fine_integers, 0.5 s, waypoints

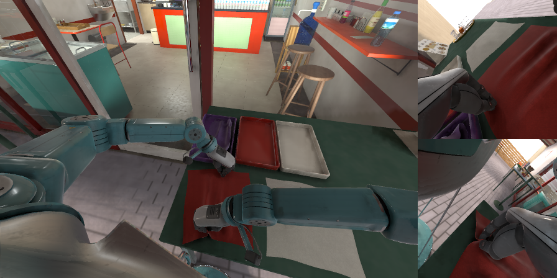R 256 101 14, 0 0 -100, -28 96 0, 0, tips 16 45 122, 23 56 124, 4 54 123. L 447 140 14, 0 0 -100, -28 96 0, 0, tips 13 -46 124, 21 -49 125, 4 -50 125. Base. Head 28 46. Camera 142 38 535, 61 33 -72, 47 -88 0
25559,10062,1376,-4364,31104,-39,0,1619,4502,12166,2324,5554,12400,410,5414,12323,44728,14033,1435,4364,-31095,-40,0,1338,-4627,12404,2113,-4942,12537,443,-4957,12469,0,0,0,4892,8044

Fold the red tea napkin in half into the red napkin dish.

25639,9627,1682,-4344,30972,-1290,0,1819,6401,11266,2024,4153,11799,483,4854,12044,44647,14121,1832,4363,-31091,-62,0,1914,-7659,10811,1848,-2690,11412,496,-3958,11960,5,-13,0,4896,8043
